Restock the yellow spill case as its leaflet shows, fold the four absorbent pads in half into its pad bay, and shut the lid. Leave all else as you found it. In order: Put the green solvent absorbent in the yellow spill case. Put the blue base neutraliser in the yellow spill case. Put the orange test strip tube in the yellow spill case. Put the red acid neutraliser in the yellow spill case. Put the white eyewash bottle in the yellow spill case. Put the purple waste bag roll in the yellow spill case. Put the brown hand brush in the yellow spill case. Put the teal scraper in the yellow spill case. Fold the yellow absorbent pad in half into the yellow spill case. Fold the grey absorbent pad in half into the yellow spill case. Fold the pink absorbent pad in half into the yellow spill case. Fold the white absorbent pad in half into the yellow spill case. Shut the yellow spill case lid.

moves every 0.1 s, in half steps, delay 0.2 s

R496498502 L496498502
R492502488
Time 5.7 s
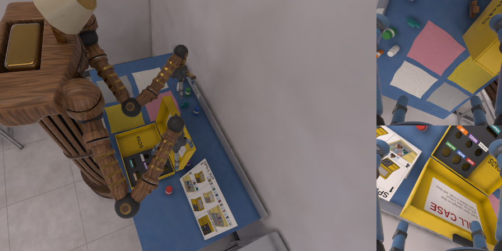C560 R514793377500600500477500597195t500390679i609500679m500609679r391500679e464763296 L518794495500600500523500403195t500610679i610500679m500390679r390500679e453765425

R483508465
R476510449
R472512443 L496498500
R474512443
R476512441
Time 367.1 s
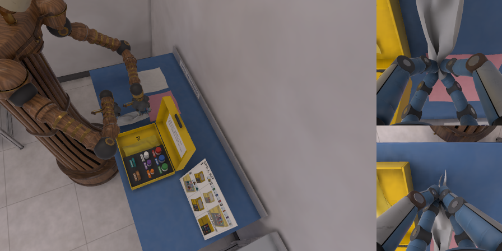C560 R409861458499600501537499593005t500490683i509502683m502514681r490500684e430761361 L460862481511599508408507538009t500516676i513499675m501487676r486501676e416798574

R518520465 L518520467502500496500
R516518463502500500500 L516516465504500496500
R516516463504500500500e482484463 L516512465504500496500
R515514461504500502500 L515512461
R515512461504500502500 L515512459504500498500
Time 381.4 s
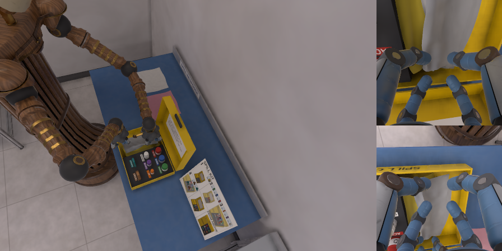C560 R425860418491599512538492592046t500467679i532500679m500533679r467500679e410733326 L478871433503599516407497537045t500532679i532500679m500468679r468500679e435789517

L486470525
L488470523
L489476521
L491480517
L493484514
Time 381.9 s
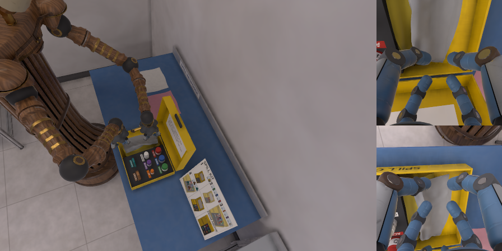C560 R425860418491599512538492592046t500467679i532500679m500533679r467500679e410733326 L476863439503599516407497537045t500532679i532500679m500468679r468500679e436788525

hold
hold
hold
hold
hold
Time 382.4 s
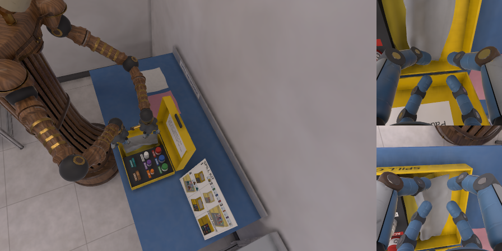C560 R425860418491599512538492592046t500467679i532500679m500533679r467500679e410733326 L475861441503599516407496537045t500532679i532500679m500468679r468500679e437788528

R498498500 L498498500
hold
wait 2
R491500519 L489498521
R482500537 L477496545
R475500552 L470496564
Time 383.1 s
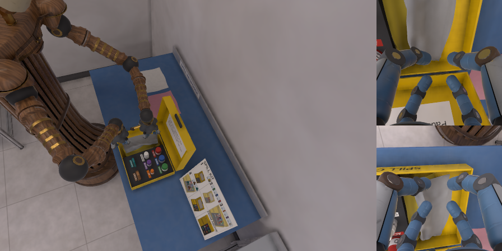C560 R425860418491599512538492592046t500467679i532500679m500533679r467500679e410732326 L475861440503599516407496537045t500532679i532500679m500468679r468500679e437788527

R470500564 L465498574e482518567
R467502572 L463500580e479516573
R465502576498500498500 L462500584e485500581
R463502580496500498500 L462504588498500500500e484490595
R464502584494500498500i501500500m500501500 L464504592492500499500t500501500i501500500m500499500r499500500e473492606
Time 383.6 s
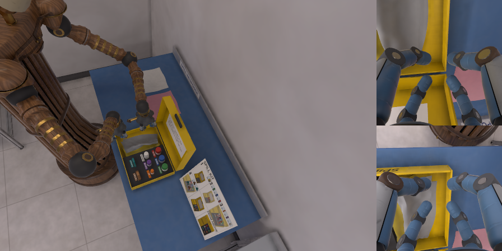C560 R418860432491599512538492592046t500467679i532500679m500533679r467500679e416740333 L467860457503599516407497537045t500532679i532500679m500468679r468500679e431793545

R468506584490500495500 L468506594486502499500e472474620
R471510582484500493500t500499500i502500500r499500500 L474506597484502497500t500502500i502500500m500498500r498500500e479442631
R475514583480502493500m500501500 L478506597480502497500e479420633
R479516581478502493500t500498500i502500500m500502500r498500500 L480508595480502497500t500502500i502500500m500498500r498500500e464428628
R495518580480502493500t500498500i502500500r498500500 L498512594482502497500t500502500i502500500m500498500r498500500e443458609
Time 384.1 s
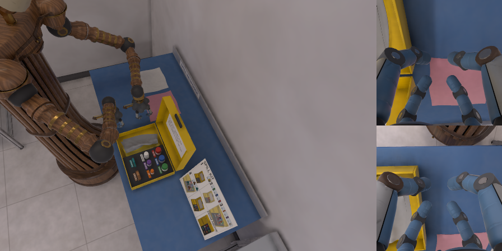C560 R410862453495600504538498593046t500467679i533500679m500533679r467500679e430753356 L458862481507600506408504539047t500533679i533500679m500467679r467500679e425787576

R509518579484502493500t500498500m500502500r498500500 L522514588484502499500i502500500m500498500r498500500e436480586
R530518570490500493500t500497500i503500500m500503500r497500500 L549516573490500499500t500503500i503500500m500497500r497500500e461484552
R546520559496500496500t500498500i502500500m500502500 L566516556t500502500
R559522550t500496500i504500500m500504500r496500500 L575518545t500503500i504500500m500496500r496500500
R563522546t500498500i502500500m500502500r498500500e503504544 L579518545500500500500i502500500m500498500
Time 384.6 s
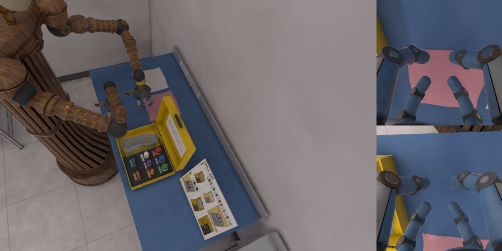C560 R411867475501599487539512591052t500464679i536500679m500536679r465500679e440761390 L462865504510599491409513539053t500536679i536500679m500464679r464500679e412776603

R563520548t500496500i504500500m500504500r496500500e503502542 L577518547t500504500i504500500m500496500r496500500
R561516552t500498500i502500500m500502500e501506544 L577518547t500502500i502500500m500498500r498500500
R559516550t500496500i504500500m500504500r495500500e501506546 L577518549t500504500i504500500m500496500r496500500
R561518548t500498500i502500500m500502500r498500500 L577518549t500502500i502500500m500498500r498500500
R563516546t500496500i505500500m500505500r496500500 L577518547t500504500i504500500m500496500r496500500
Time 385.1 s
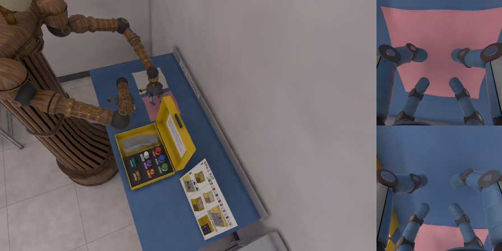C560 R428873489501599487540512591061t500459679i540500679m500540679r460500679e440763403 L483871517509599491409512539062t500541679i540500679m500460679r460500679e414773602

R561514542t500498500i502500500m500502500r498500500 L577518543t500502500i502500500m500498500r498500500e528496472
R564516538t500497500i503500500m500503500r497500500 L580516537t500502500i503500500m500497500r497500500e537496462
R566520534 L582516529t500501500e539502452
R562520528500500498500t500499500 L575520519t500501500e542508445
R553516521 L567518510e540508442
